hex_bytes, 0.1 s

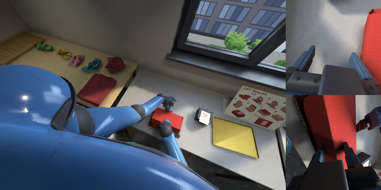R 184 852 262, 21 86 47, 36 -51 78, 52. L 275 900 449, 60 80 10, -38 39 -84, 94. Base. Camera 1746, 0 85 53, 100 0 0

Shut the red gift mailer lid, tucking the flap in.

8007E281A7C1803802732800800800800800800000800800800
